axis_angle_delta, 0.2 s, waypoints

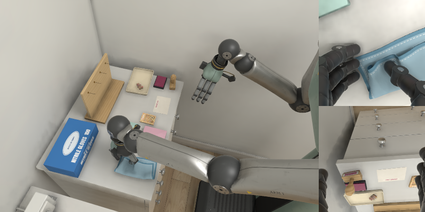R 419 -260 926, 25 0 -97, 0 100 0, 126, tips 0 -75 145, 23 74 147, 0 74 147, -23 74 147. L 652 110 819, -2 1 -100, -91 41 3, 34, tips 0 27 145, 23 -25 147, 0 -25 147, -23 -25 147. Camera 452 456 1714, 12 -57 -81, -97 -26 4

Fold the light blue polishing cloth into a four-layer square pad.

right position: 0.0 0.0 0.0; rotation: -0.98 -0.20 0.05 0.1
left position: -0.4 0.2 -0.1; rotation: 0.18 0.43 0.88 0.3; gripper: 4.2; thumb: 0.0 0.2 0.0; index: 0.0 -0.3 0.0; middle: 0.0 -0.5 0.0; ring: 0.0 -0.3 0.0
